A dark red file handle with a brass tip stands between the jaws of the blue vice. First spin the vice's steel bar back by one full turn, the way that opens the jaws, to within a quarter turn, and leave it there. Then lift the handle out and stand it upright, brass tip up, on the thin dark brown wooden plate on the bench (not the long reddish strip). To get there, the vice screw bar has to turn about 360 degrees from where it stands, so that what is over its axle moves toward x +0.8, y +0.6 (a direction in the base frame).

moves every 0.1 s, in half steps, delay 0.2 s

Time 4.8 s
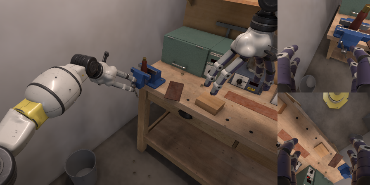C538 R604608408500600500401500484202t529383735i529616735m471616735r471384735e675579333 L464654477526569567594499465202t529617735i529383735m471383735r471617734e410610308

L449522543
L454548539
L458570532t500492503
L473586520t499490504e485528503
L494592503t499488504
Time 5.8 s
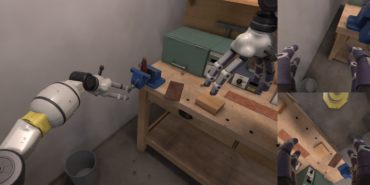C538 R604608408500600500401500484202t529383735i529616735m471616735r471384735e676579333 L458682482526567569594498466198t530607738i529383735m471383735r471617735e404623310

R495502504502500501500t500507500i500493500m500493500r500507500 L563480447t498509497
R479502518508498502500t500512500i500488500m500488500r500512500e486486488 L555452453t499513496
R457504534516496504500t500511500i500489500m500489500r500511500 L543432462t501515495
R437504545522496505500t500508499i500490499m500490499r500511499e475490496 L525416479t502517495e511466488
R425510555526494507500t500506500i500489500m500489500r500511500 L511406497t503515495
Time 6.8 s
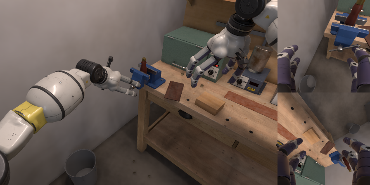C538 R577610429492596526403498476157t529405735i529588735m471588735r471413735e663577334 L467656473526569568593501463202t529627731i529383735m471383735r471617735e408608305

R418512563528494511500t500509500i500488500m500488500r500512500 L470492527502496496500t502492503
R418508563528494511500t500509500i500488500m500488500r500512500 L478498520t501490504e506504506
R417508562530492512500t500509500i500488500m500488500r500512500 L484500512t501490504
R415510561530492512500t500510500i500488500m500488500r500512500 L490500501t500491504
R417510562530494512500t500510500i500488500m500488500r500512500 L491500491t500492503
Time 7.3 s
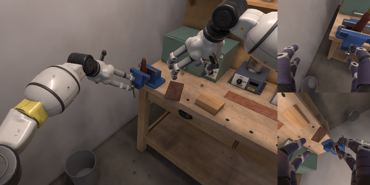C538 R554613447483587546405497470125t529419735i529570735m471570735r471431735e654581338 L460654479527569568593500464202t531621733i529383735m471383735r471617735e410612308

R417510562530494512500t500510500i500488500m500488500r500512500 L489498478t499493502
R417508562531492510500t500511500i500495500m500495500r500505500 L482494463
R415508561531492510500t500511500i500495500m500495500r500505500 L468490451t499500500
R416508559530494512500t500512500i500496500m500496500r500503500 L453482440t499504499
R419508556528494511500t500501500i500499500m500499500r500501500 L446478436
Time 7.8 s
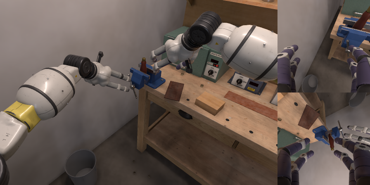C538 R531615465474572564407498464094t529437735i529556735m471556735r471444735e643586342 L455653471525568569594501465202t530612736i529383735m471383735r471617735e402609300

R429506552528494511500t500505499i500490498m500490498r500510498 L448480440e450492446
R442508544527494510500t500505500i500499500m500499500r500501500 L458484452
R459506530523494508500t500506499i500493499m500493499r500507499 L472488467
R479504514t500511499i500488498m500488498r500512498 L488496484
Rt500501500i500503500m500503500r500497500 L497498496
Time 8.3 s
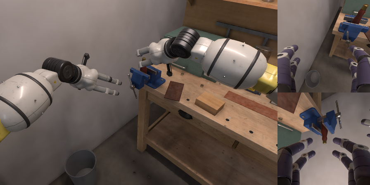C538 R513616478466555576409500459078t529446734i529550734m471550734r471450734e635592345 L442648457525567569594501465202t530616735i529383735m471383735r471617735e389607286

Ri500507501m500507501r500493501
R500500500
hold
R499502502
R499502502
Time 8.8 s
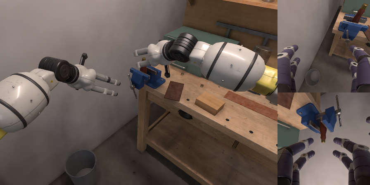C538 R512616478465553577409500458079t529447734i529552734m471552734r471448734e636592345 L442648456526568568594500465202t530616735i529383735m471383735r471617735e389607286

hold
R498502499
hold
hold
R498502504t500501500i500499500m500499500r500501500
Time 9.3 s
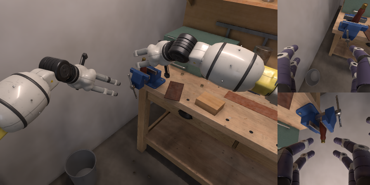C538 R512617478465553577409500458079t529447734i529552734m471552734r471448734e636592345 L442648456526568568594500465202t530616735i529383735m471383735r471617735e389607286

R493514521t500511500i500488500m500488500r500512500
R487526541
R486536551t500501500i500499500m500499500r500501500
R485538549t500505499i500493499m500493499r500507499
R486530543t500504500i500497500m500497500r500503500
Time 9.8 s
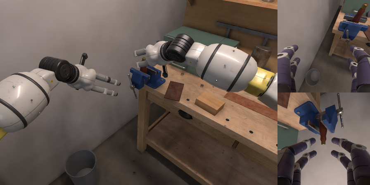C538 R509622486464554576409500458061t529456734i529543734m471543734r471457734e629598349 L442648457526568568594500465202t530616735i529383735m471383735r471617735e389607286

R487520532i500492499m500492499r500507499
R492510519t500502501i500497501m500497501r500503501
R497502510t500511501i500489501m500489501r500511501
R498500504i500490501m500490501r500510501
R497504501t500513500i500488500m500488500r500512500
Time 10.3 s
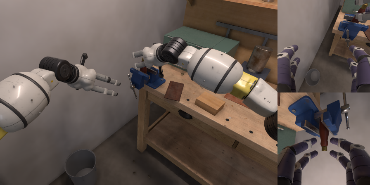C538 R507627493464553577409500458047t529463735i529536735m471536735r471464735e622605351 L442648456526568568594500465202t530616735i529383735m471383735r471617735e389607286

R497502501t500512500i500488500m500488500r500513500
R499498502t500508497i500489496m500489496r500511496
R501496503t500513494i500480492m500482492r500518492
R502494501t500516492i500474488m500480490r500520490
R502488501t500517493i500476490
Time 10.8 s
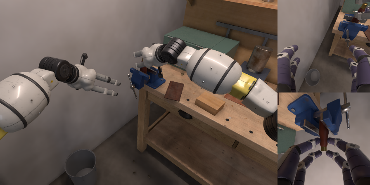C538 R506627493465553577409500458023t529476734i529524734m471516731r471484731e622605351 L442648456526568568594500465202t530616735i529383735m471383735r471617735e389607286

R503478504t500517493i500475490
R501462503m500489496
R501446503
R500434500
R500432500
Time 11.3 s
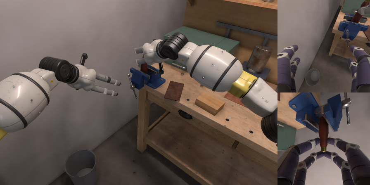C538 R507617494464553577409500458022t529476734i529524734m471510729r471489729e618605350 L442648457526568568594500465202t530616735i529383735m471383735r471617735e389607286

R499440502
R496450503
R497472501
R499490502
hold
